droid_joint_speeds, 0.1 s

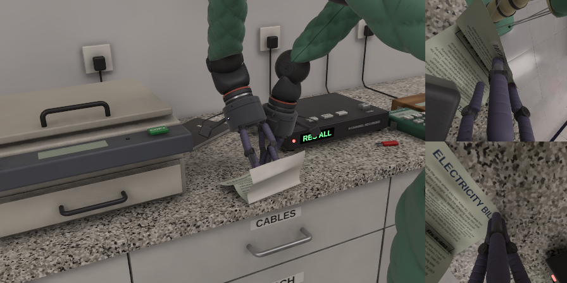R joints -20 56 27 66 -18 28 -64, 577 122 13, 10 23 -97, 98 15 14, 2. L joints 5 55 3 85 -16 69 -71, 476 184 66, -53 -9 -85, -84 -13 53, 44. Torso joints 336. Camera -223 590 454, 85 -36 -38, -40 -91 -4

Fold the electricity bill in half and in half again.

[0.00, 0.00, 0.00, 0.01, 0.00, 0.00, 0.00, 1.00, 0.00, 0.00, 0.00, -0.01, 0.00, 0.01, -0.01, 0.56, 0.000]
